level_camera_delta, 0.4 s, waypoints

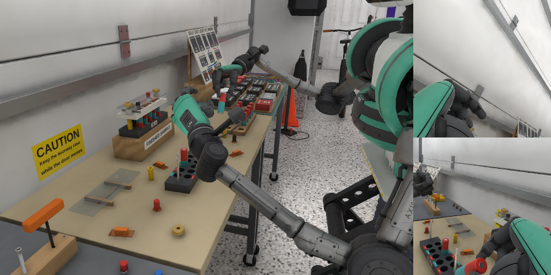R 54 268 1009, -13 76 -64, -87 -40 -29, 7, tips 15 32 124, 15 61 126, 6 45 63, -10 43 55, -22 42 51. L -12 208 755, 27 0 96, 78 58 -22, 20, tips 15 -22 125, 15 -71 126, 6 -44 74, -10 -40 66, -21 -39 60. Base. Camera 1298, 0 38 92, 100 0 0

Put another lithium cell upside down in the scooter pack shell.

R479468419449504509493t503529488i506471487m500500500r500500500l500500501 L500500500500500500501t500500500i499499500m500500500r500500500l500500500 B500500500
